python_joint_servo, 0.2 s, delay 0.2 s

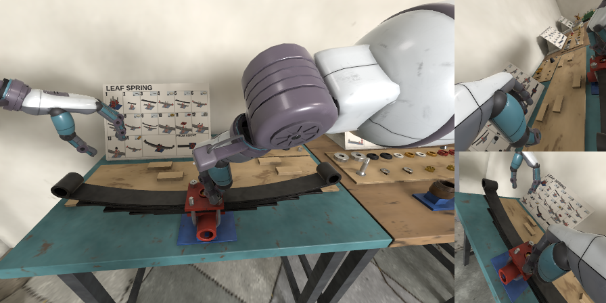R joints 152 44 -98 139 74 -67 70, 543 1 124, 1 1 -100, 86 51 1, 0, tips 8 65 145, 30 51 150, 8 70 158. L joints -23 106 70 110 116 -46 -20, 718 299 170, 17 -20 -96, -63 73 -26, 57, tips 21 -19 153, 30 -97 155, 6 -96 155. Torso joints 273. Base. Head -4 31. Camera 269 -5 395, 86 -6 -51, -7 -100 0
right.servo_j([2.649, 0.774, -1.705, 2.418, 1.300, -1.173, 1.226])
right.gripper.move(0.000)
right.move_thumb(0.008, 0.065, 0.145)
right.move_index(0.030, 0.051, 0.150)
right.move_middle(0.008, 0.070, 0.158)
left.servo_j([-0.399, 1.842, 1.217, 1.927, 2.032, -0.799, -0.348])
left.gripper.move(0.057)
left.move_thumb(0.021, -0.019, 0.153)
left.move_index(0.030, -0.097, 0.155)
left.move_middle(0.006, -0.096, 0.155)
torso.move(0.273)
base.move(0.000, 0.000, 0.000)
head.move(-0.070, 0.542)

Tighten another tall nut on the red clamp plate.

right.servo_j([2.603, 0.783, -1.649, 2.413, 1.312, -1.216, 1.202])
right.gripper.move(0.016)
right.move_thumb(0.016, 0.037, 0.152)
right.move_index(0.034, 0.079, 0.155)
right.move_middle(0.009, 0.078, 0.154)
left.servo_j([-0.404, 1.843, 1.214, 1.926, 2.031, -0.795, -0.351])
torso.move(0.275)
base.move(0.000, 0.000, -0.001)
